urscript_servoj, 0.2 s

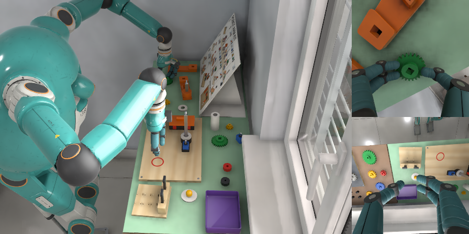R joints 84 85 -49 124 101 -96 -21, 397 -270 262, 0 0 -100, 13 99 0, 25, tips 0 -21 145, 12 21 146, -12 21 146. L joints 61 82 -67 95 -96 63 -107, 445 425 8, -1 0 -100, -72 -69 0, 39, tips 0 28 129, 12 -27 130, -12 -28 130. Torso joints 437. Base. Camera 414 -1147 1114, 3 76 -65, 100 -7 -3
servoj([1.4666, 1.4847, -0.8548, 2.1668, 1.7679, -1.6784, -0.3712]) # right
rq_move(204) # right
set_thumb([0.000, -0.021, 0.145]) # right
set_index([0.012, 0.021, 0.146]) # right
set_middle([-0.012, 0.021, 0.146]) # right
servoj([1.0600, 1.4303, -1.1693, 1.6595, -1.6777, 1.1014, -1.8663]) # left
rq_move(176) # left
set_thumb([0.000, 0.028, 0.129]) # left
set_index([0.012, -0.027, 0.130]) # left
set_middle([-0.012, -0.028, 0.130]) # left
set_torso([0.437])
set_base([0.000, 0.000, 0.0000])

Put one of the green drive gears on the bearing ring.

servoj([1.0582, 1.4266, -1.1705, 1.6565, -1.6817, 1.0986, -1.8649]) # left
set_thumb([0.000, 0.029, 0.129]) # left
set_middle([-0.012, -0.027, 0.130]) # left
set_base([0.000, 0.000, -0.0002])
